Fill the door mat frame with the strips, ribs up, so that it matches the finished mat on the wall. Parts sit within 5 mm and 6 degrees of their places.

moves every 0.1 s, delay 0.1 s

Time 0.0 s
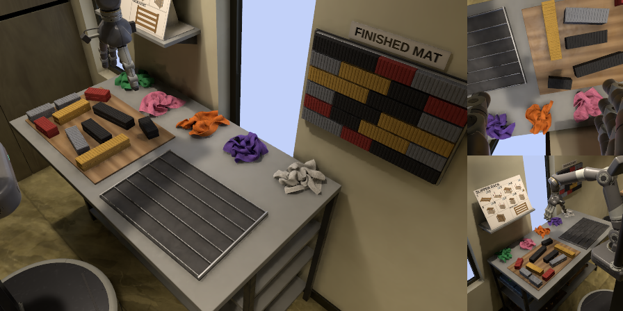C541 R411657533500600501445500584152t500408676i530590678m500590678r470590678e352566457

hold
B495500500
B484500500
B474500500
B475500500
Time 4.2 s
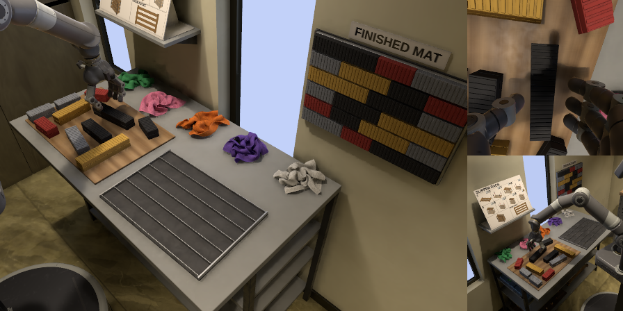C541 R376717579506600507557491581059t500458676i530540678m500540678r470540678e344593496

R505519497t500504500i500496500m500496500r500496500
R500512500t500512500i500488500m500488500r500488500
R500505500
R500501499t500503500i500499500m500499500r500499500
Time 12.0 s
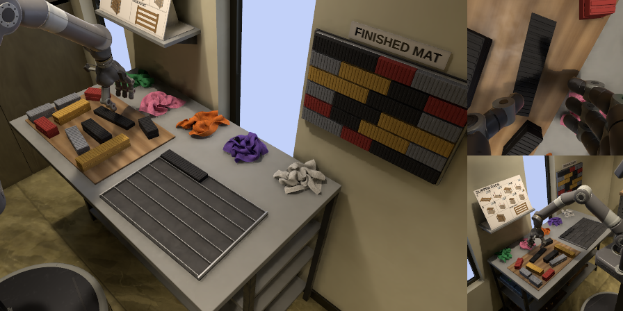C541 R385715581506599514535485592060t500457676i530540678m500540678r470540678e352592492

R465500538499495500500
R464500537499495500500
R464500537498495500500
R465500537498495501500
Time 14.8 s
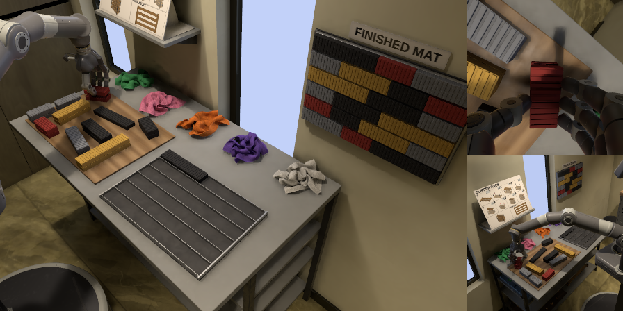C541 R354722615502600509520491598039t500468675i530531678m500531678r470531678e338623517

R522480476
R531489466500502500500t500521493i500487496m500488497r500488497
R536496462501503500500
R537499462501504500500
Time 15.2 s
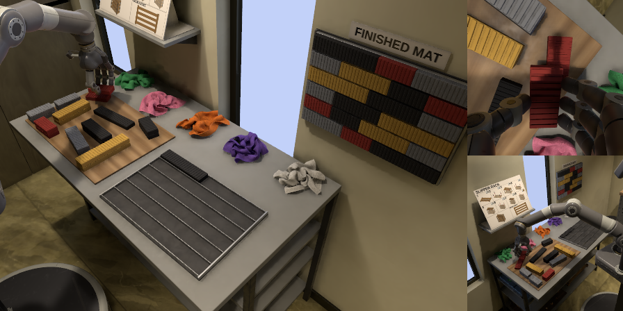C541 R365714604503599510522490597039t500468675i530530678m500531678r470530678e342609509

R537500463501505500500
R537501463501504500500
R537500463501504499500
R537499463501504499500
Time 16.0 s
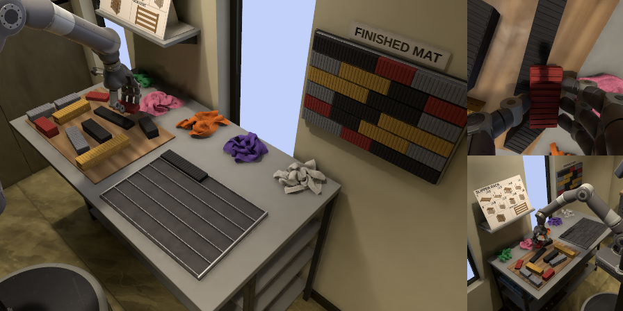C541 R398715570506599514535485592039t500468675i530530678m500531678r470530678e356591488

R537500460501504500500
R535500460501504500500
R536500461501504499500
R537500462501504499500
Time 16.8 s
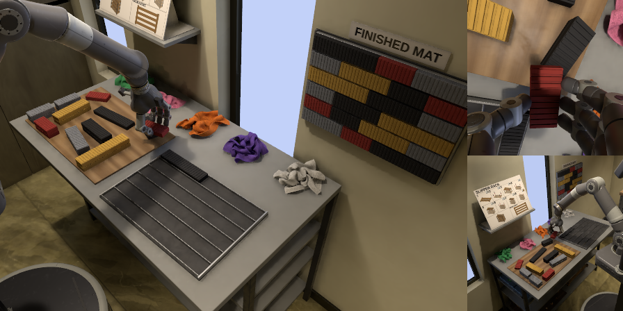C541 R431715536510598517546480587039t500468675i530530678m500531678r470530678e369585469

R537499463502504499500
R537498462501504499500
R536498462501504499500
R536499461501504499500
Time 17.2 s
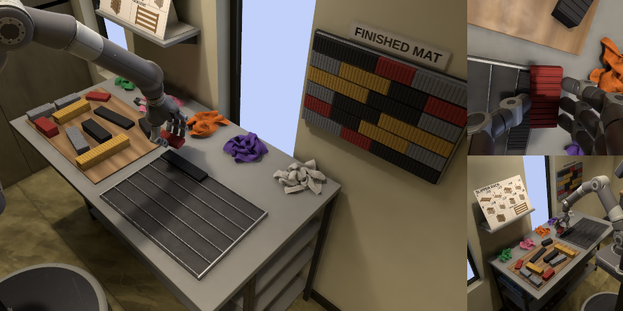C541 R447714519513597519551477583039t500468675i530530678m500531678r470530678e376586460

R537500461501504499500
R538500462502504499500
R537501462502504499500
R536502461501505499500
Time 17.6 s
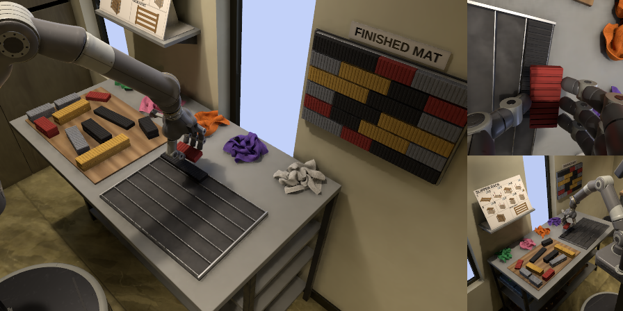C541 R464714502515597520556475579039t500468675i530530678m500531678r470530678e383588450

R536505462501505499500
R535508465501504498500
R530512470501504498500t500520494m500489497r500489497
R523513476502504499500
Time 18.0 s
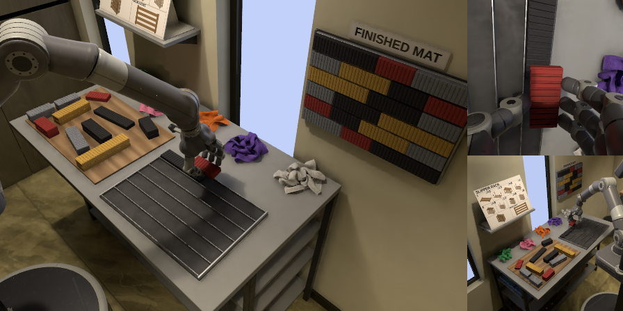C541 R479717485518596521561473575039t500468675i530530678m500531678r470530678e390594442

R515512484501503499500
R509509491501502499500
R503505497
hold
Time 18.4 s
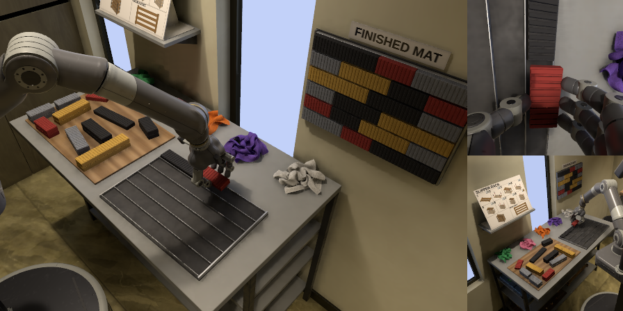C541 R485722479519596522563471572039t500468676i530530678m500530678r470530678e395599438

hold
hold
R500509500
R499518500
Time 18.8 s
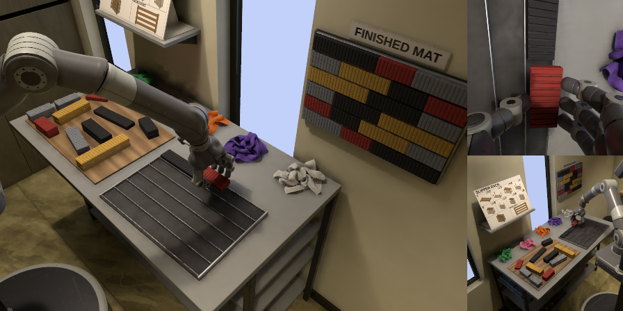C541 R486723479520596522563471572039t500468676i530530678m500530678r470530678e395599438

R499519500
R498512500499500499500
R495506501
R494502501500500500500
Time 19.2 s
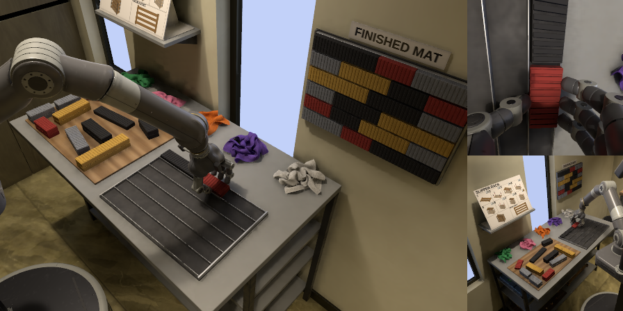C541 R485730479520596521563471572039t500468676i530530678m500530678r470530678e397603439

R496500500
hold
hold
R497501500t500510498i500493499m500494499r500494499
R497502500t500500499i500499500m500499500r500499500
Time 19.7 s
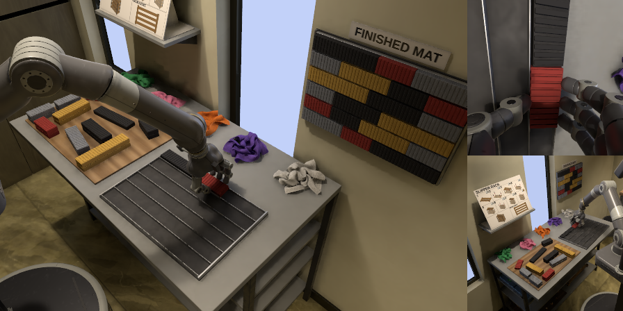C541 R484730479520596521563470572039t500468676i530531678m500531678r470531678e397602439

Rt500498500i500501500m500501500r500501500
Rt500497500i500502500m500502500r500502500
Rt500496500i500503500m500503500r500503500
Rt500492500i500507499m500507499r500507499
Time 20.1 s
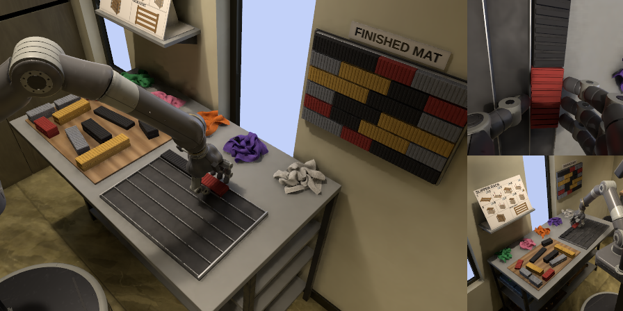C541 R484730479520596521563471572044t500466676i530534679m500534678r470534678e397602439

Rt500492500i500508499m500509499r500509499
R500500499t500492501m500506500r500506500
Rt500492500i500502500m500502500r500502500
R500499499t500495501i500497501m500497501r500497501
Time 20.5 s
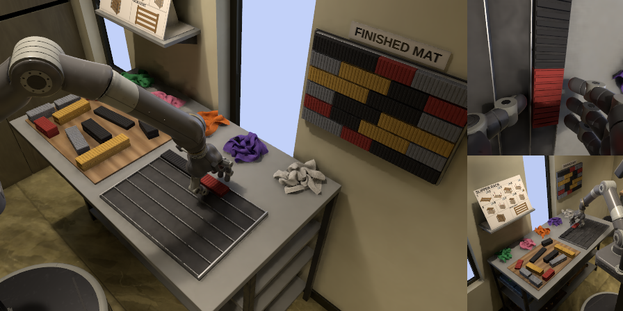C541 R483730479520596521563471572057t500461675i530541678m500542678r470542678e397602439

R500493500i500497500
R498484501m500497500
R494474503500501500500t500501500
R486470507499502501500t500503500
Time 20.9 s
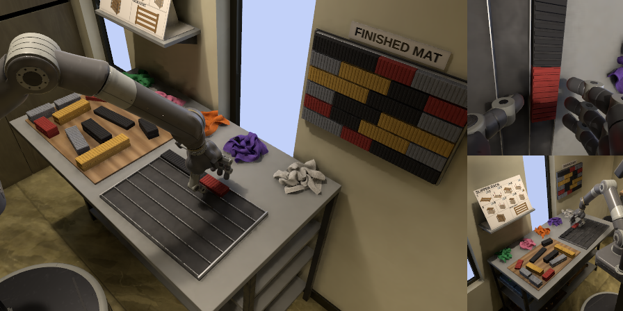C541 R483725479520596521563471572058t500457676i530538678m500538678r470539678e395600439

R473473514
R461481519498502502500
R456491519498503502500
R454498520498502502500
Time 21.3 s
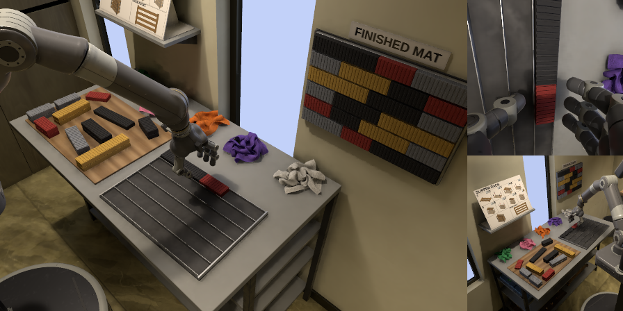C541 R469715486519596519566473570055t500459676i530538678m500538678r470538678e386589442

R453500519498502502500
R452499519498503502500
R452500520498502502500
R453500520498502502500
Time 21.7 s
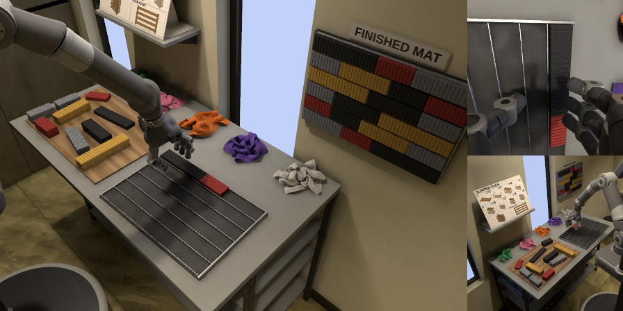C541 R448715495518597516570476568055t500459676i530538678m500538678r470538678e374580449

R453500519499502502500
R452500520499502502500
R452500520498503502500
R451500521498502502500
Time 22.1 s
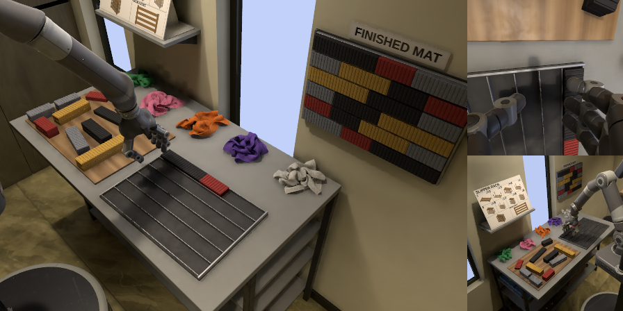C541 R427715504516598514572479566055t500459676i530538678m500538678r470538678e363575455

R451500521498502502500
R451500520498502502500
R453500519499502502500
R454500519499502502500
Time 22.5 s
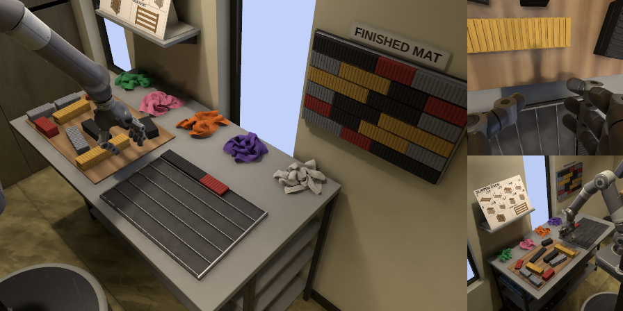C541 R405715513514598511575482563055t500459676i530538678m500538678r470538678e351571461

R454500519498503502500
R453500520498503503500
R453500520499502502500
R454499520499502502500
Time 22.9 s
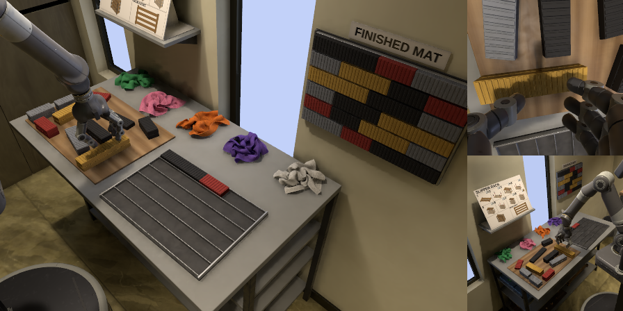C541 R384715522512599508578486560055t500459676i530538678m500538678r470538678e341569465

R453499521499502502500
R455501520499502502500
R461503516499502502500
R469504512499502502500
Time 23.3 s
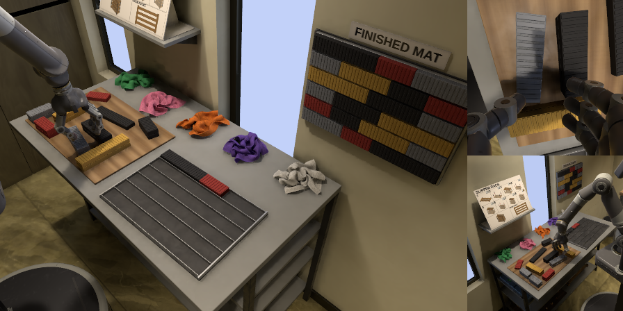C541 R364715531510599506581488558055t500459676i530538678m500538678r470538678e332569469

R479503509499501502500
R488502505
R495501502500501501500
hold
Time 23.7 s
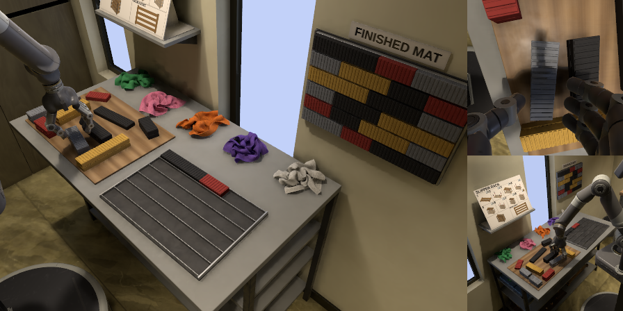C541 R356716534508600505582491557055t500459676i530538678m500538678r470538678e329570472

hold
R498509502
R496518505
R496520505
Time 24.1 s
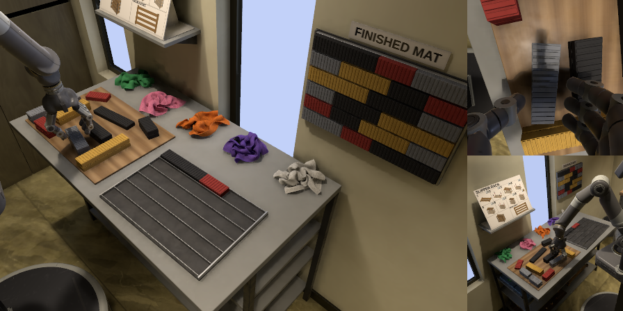C541 R355719535508600504582491556055t500459676i530538678m500538678r470538678e329571473

R498516502t500505500i500496500m500496500r500495500
R499510500t500511500i500489500m500490500r500489500
R500505500t500506499i500497500m500497500r500497499
R500502500t500503500i500498500m500498500r500499500
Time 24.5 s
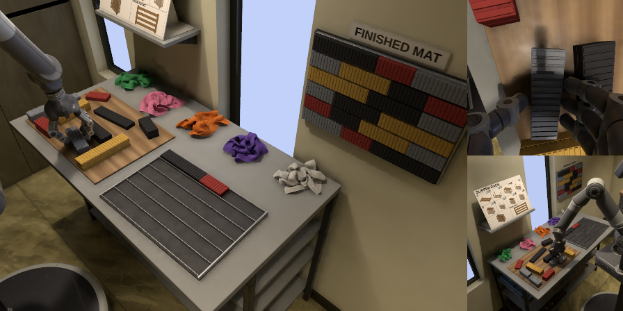C541 R354725536508600505582491556044t500465676i530533678m500533678r470533678e330575479

Rt500503499i500499500m500499500r500498499
Rt500512497i500493499m500493499r500492499
Rt500521493i500488497m500488497r500487497
Rt500524492i500487497m500487497r500486497
R499494499
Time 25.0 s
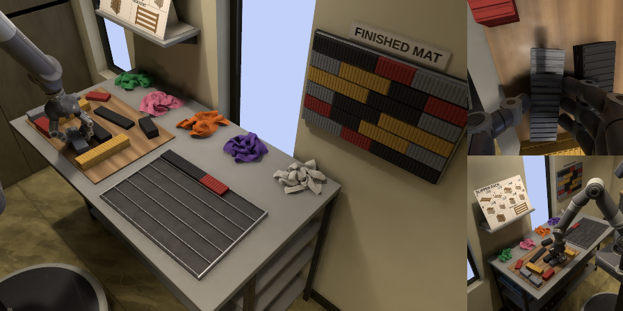C541 R354726536508600505582491556039t500468675i530531678m500531678r470531678e330575480

R501486499i500487497m500487497r500486497
R508478496
R517475492500499500500
R531482486
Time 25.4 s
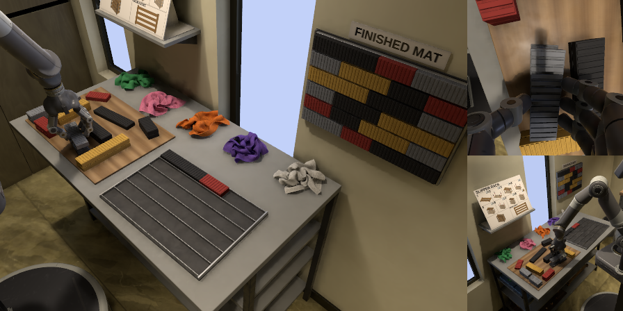C541 R356719534508600505582491556039t500469675i530531678m500531678r470531678e330572475

R543492480500499499500
R548497478501499499500
R548498477501498498500
R548498475501498498500
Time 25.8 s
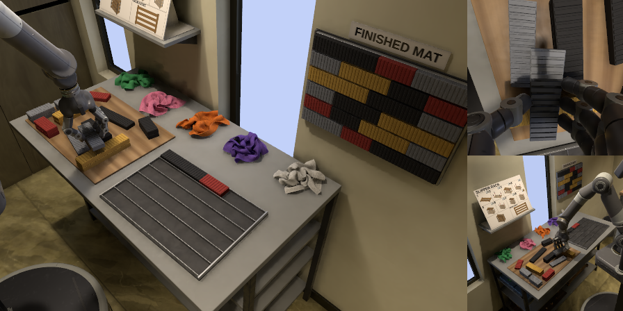C541 R375715526509599506581489558039t500469675i530531678m500531678r470531678e336569468

R548499475501498498500
R549499475501498498500
R549499475501498498500
R548500475502498498500
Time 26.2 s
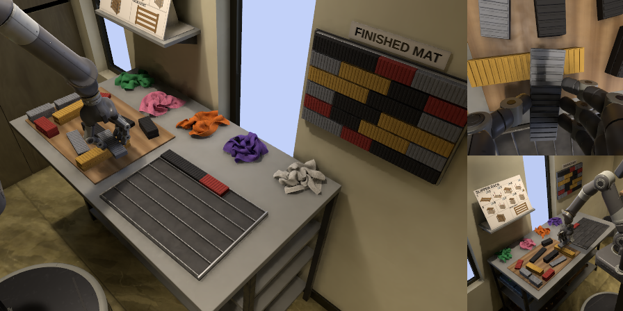C541 R397715514511599508578486561039t500469675i530531678m500531678r470531678e345570463

R548500475502498498500
R549500475501498498500
R549499477501498498500
R548498477501498498500
